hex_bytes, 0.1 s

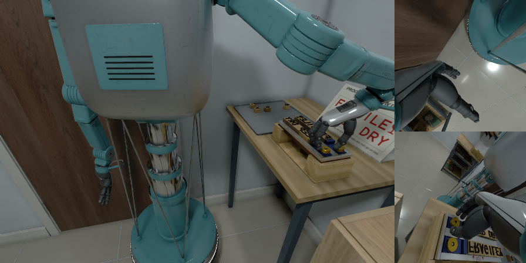R 370 356 487, 0 100 0, -99 0 15, 32, tips 15 24 124, 21 70 126, 4 71 125. L -435 726 611, -4 57 -82, 25 -79 -56, 96, tips 15 12 123, 21 -106 124, 4 -106 125. Base. Camera 1268, -1 52 85, 100 3 0

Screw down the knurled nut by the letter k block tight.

80080381A800800800AB2800800800800800800800800800800800800800800800000800800800800800800800800800800800800
